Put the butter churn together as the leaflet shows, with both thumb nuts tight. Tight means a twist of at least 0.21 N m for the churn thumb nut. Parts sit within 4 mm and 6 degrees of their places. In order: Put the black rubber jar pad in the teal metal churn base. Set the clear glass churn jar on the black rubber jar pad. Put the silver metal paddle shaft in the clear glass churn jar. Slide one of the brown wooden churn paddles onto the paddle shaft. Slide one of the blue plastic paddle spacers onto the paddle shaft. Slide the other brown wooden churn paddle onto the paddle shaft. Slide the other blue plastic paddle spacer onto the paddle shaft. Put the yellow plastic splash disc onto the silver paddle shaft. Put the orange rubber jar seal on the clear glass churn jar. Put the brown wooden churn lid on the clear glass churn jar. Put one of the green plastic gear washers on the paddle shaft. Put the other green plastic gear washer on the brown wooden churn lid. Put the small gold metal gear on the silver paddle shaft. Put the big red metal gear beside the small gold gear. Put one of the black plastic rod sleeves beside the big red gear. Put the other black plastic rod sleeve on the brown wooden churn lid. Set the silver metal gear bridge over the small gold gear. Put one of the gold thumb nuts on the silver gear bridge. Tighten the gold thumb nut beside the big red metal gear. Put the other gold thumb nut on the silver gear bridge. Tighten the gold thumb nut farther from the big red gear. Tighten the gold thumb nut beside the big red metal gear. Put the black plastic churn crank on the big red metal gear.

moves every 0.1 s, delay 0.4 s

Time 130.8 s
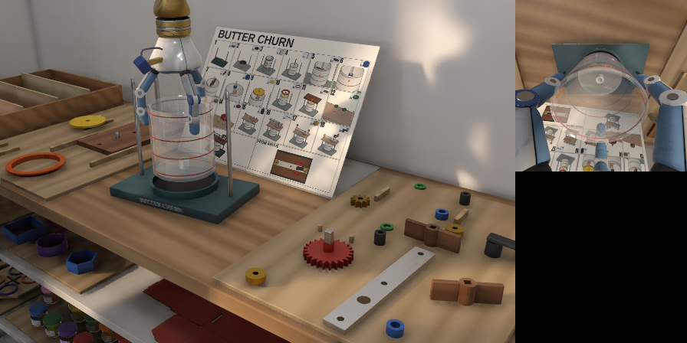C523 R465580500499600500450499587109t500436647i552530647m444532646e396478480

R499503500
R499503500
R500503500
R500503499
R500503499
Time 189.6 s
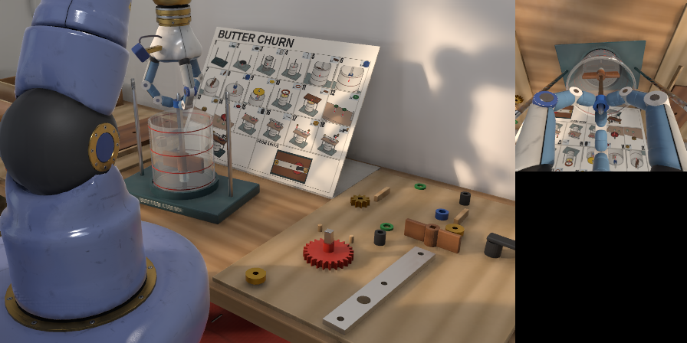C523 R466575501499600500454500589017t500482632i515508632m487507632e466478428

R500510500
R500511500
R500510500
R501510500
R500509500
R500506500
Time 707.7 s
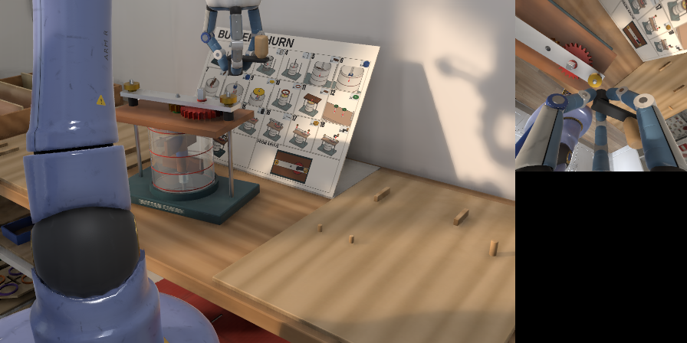C523 R488552487501600501592499461020t500483646i515509646m483510646e451499416

R487502506
R491501504
R495500502
hold
hold
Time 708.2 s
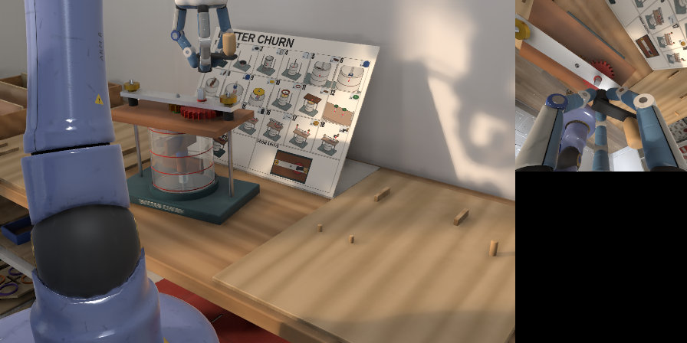C523 R476552493501600500592500462020t500483646i515509646m483510646e447500418

hold
R501503500
R501507500499499499500
R501510500498498499500
R501510501
R502509501499499500500
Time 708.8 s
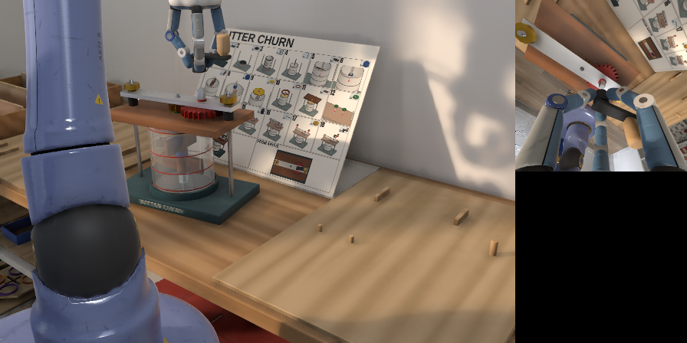C523 R474552494500600501592500462020t500483646i515509646m483510646e446501419

R501507500
hold
R500501499500500499500
R500500500
hold
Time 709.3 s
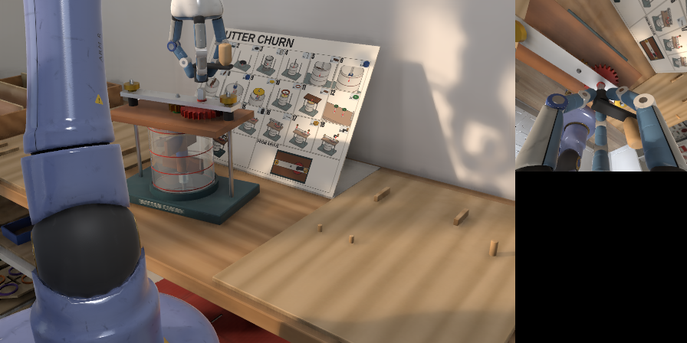C523 R475557494501600498593498464020t500483646i515509646m483510646e446501420

hold
R500501500
R499502500500500501500
R499502500
R500502500499501500500
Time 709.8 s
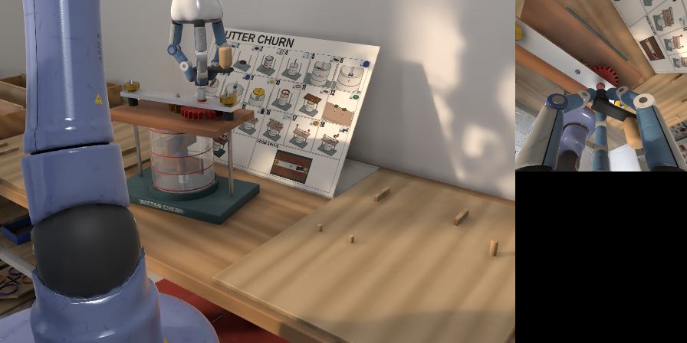C523 R475558494502600498593498464020t500483646i515509646m483510646e446501420

hold
R500500500500500500500
hold
hold
R500501500
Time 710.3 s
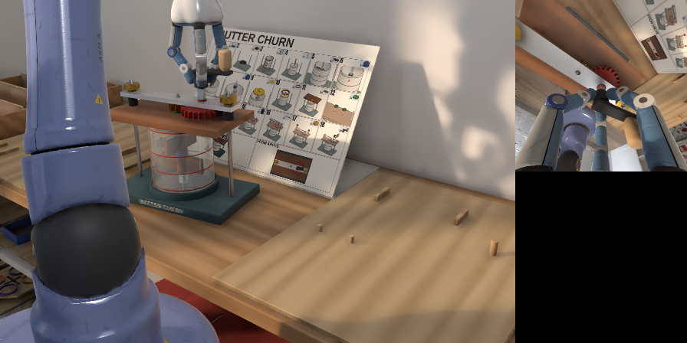C523 R475559494501600497593498463020t500483646i515509646m483510646e446502420

R500502500
R500502500
R500502500
hold
hold
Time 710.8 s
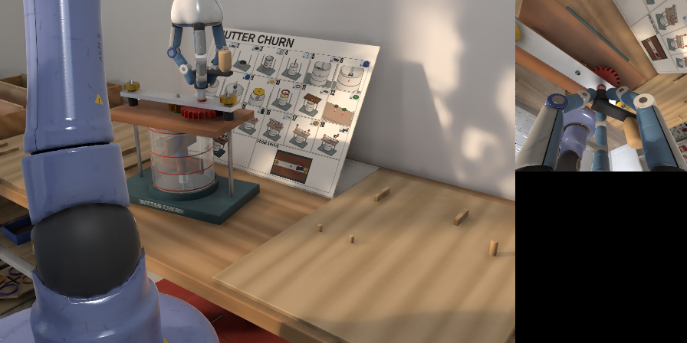C523 R475560494501600497593498464020t500483646i515509646m483510646e446502420

hold
R500501499
R500502499
R500503500
R501503500
hold
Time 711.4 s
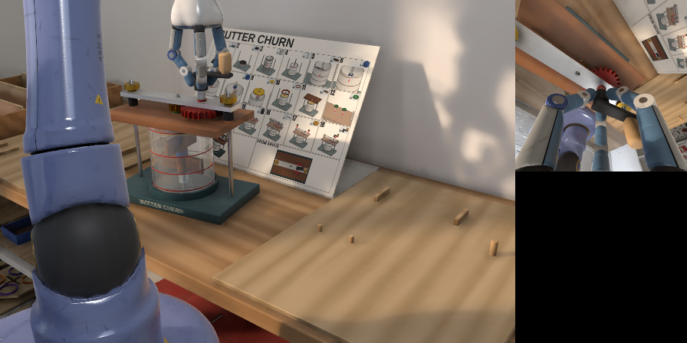C523 R475560494501600498593498464020t500483646i515509646m483510646e446502420

hold
hold
R500501500
R500503500
R500503500
R500503500
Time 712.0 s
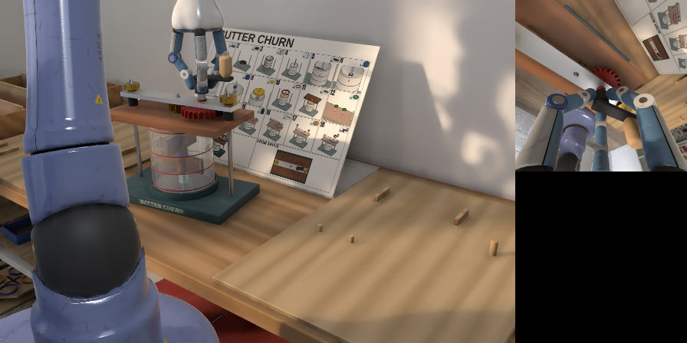C523 R475562494501600497593498464020t500483646i515509646m483510646e446501420

R500503500
R500503500
R500502500
hold
hold
